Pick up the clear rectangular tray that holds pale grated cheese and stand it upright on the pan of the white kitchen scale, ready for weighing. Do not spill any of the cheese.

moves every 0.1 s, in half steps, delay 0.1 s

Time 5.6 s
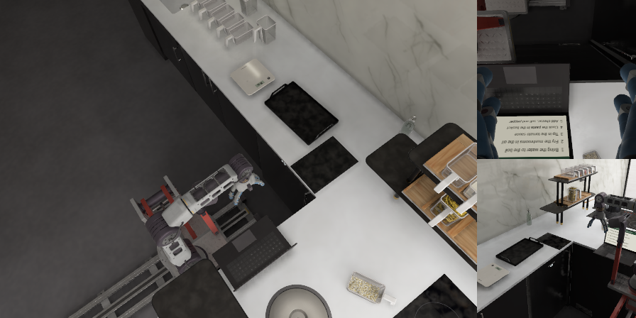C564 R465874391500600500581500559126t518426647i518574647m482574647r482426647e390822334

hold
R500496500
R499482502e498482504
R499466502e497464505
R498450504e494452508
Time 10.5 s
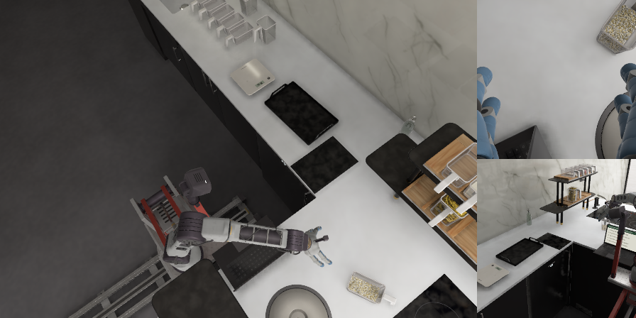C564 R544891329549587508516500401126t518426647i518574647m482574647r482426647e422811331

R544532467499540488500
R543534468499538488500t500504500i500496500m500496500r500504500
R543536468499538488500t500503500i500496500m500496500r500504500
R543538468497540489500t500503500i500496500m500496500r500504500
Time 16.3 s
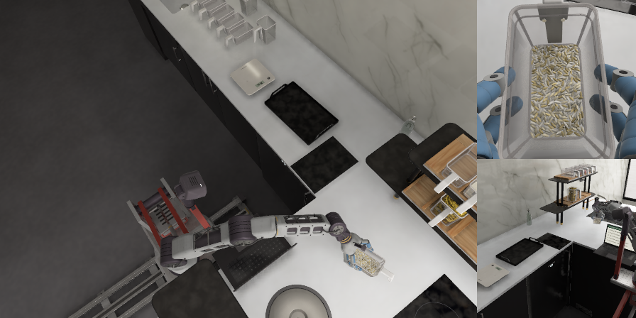C564 R587911320551577461439500421080t518451647i518547647m482545647r482453647e463848338

B500480501
B500495503
B500502509
B500502518
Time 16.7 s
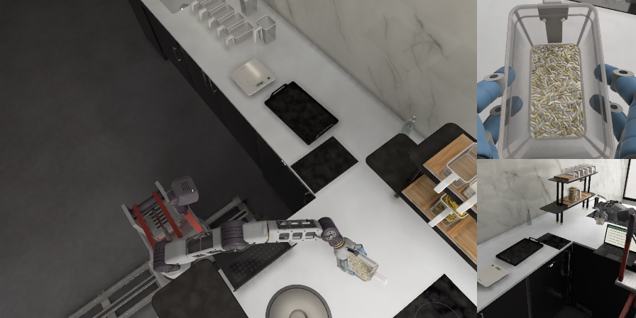C564 R581911317551577461440500420080t518451647i518547647m482545647r482453647e456848332

B500501527
B500500535
B500500543
B500499550
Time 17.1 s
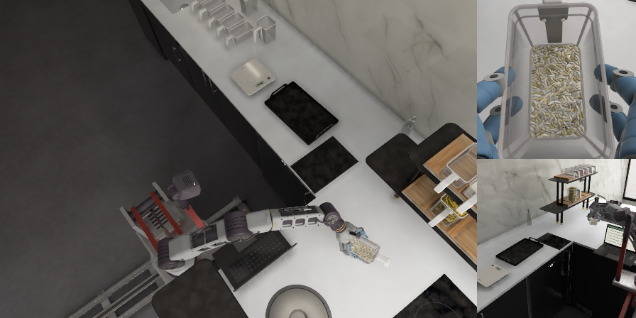C564 R586911338554577465446500416080t518451647i518547647m482545647r482453647e459848342

B500500557
B500500564
B500500570
B500499575
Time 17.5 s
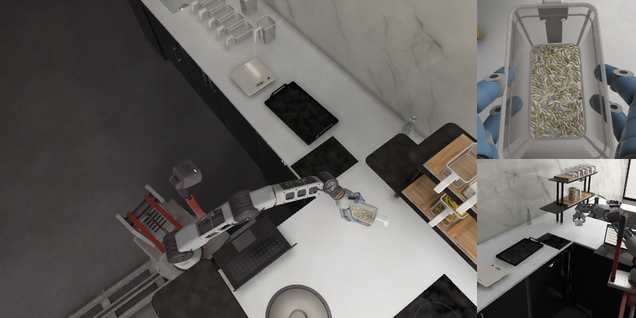C564 R590911388560577476463500407080t518451647i518547647m482545647r482453647e465848370

B500500579
B500500583
B500500586
B500500588
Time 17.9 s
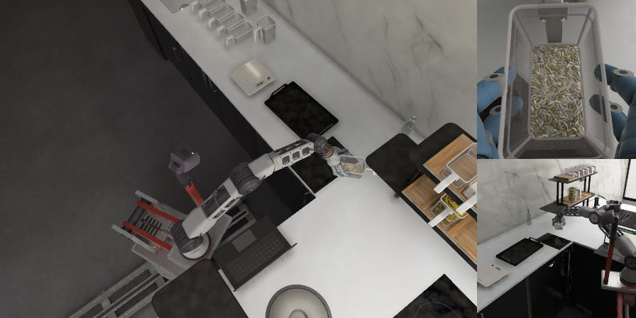C564 R584911441563577489482500402080t518451647i518547647m482545647r482453647e465848394

B500500589
B500500590
B499500589
B500500588
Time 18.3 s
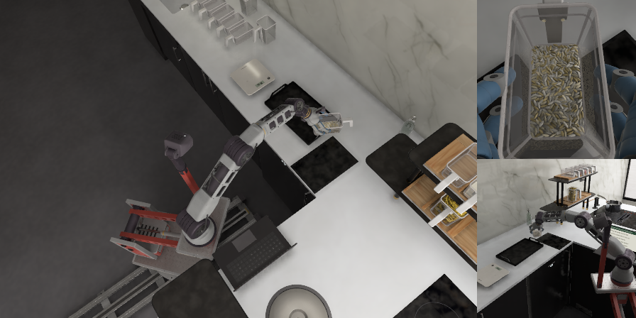C564 R558911510564577507511500401080t518451647i518547647m482545647r482453647e455848436

B500500586
B500500583
B500500580
B500500575
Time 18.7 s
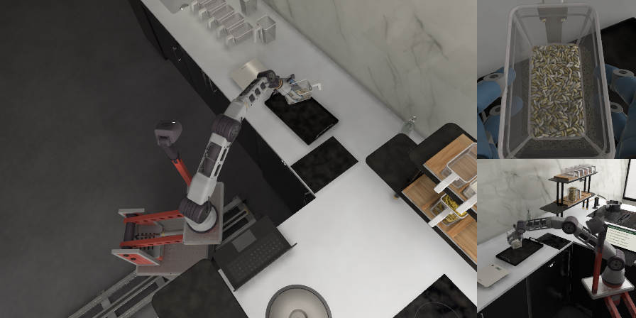C564 R526911556561577520531500405080t518451647i518547647m482545647r482453647e444848459

B500500570
B500500563
B500500557
B500500550
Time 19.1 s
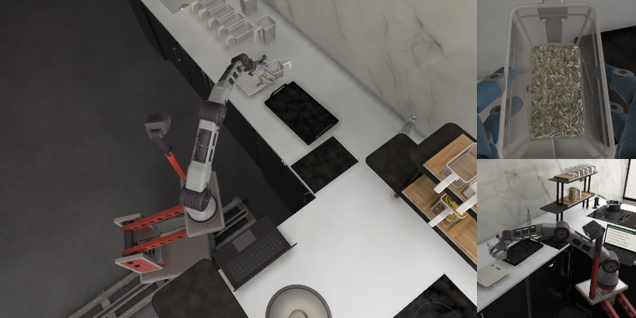C564 R490911591556577531548500413080t518451647i518546647m482545647r482453647e427848481

B500500543
B500500535
B500500527
B500500518
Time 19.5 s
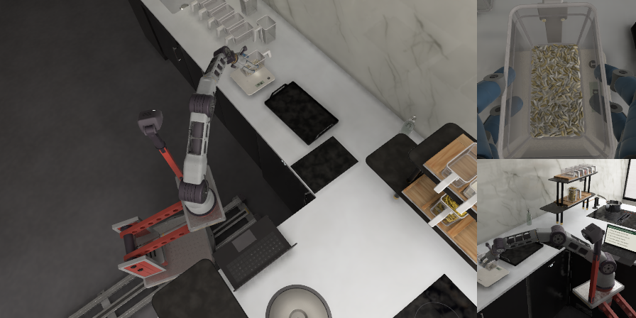C564 R463911609552577538559500419080t518451647i518546647m482545647r482453647e412848494

B500500510
hold
hold
hold
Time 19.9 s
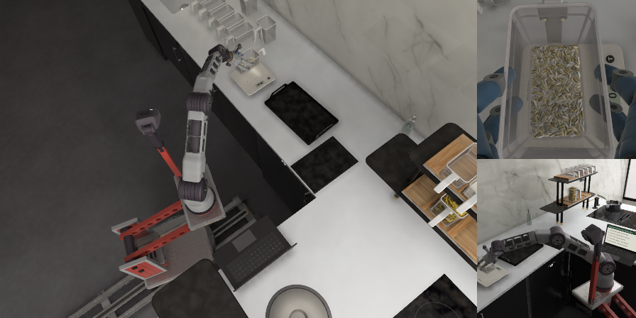C564 R459911612551577539560500420080t518451647i518546647m482545647r482453647e410848496

hold
R501502498
R503516495
R506534489500502500500
R506554488
